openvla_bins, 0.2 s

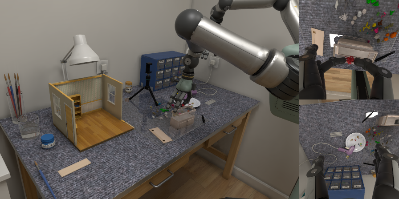R 354 -266 1241, -8 91 41, -71 23 -66, 126, tips 0 -75 145, 23 74 147, 0 74 147, -23 74 147. L 167 31 1081, -13 92 36, 72 -17 68, 18, tips 0 20 129, 23 -83 143, 0 -15 130, -23 -82 143. Camera 573, 8 -91 -41

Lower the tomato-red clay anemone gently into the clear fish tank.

128 128 128 128 128 128 255 128 128 128 128 128 128 128 128 128 128 128 128 135 130 126 127 139 134 6 128 128 128 128 128 128 128 128 128 128 128 128
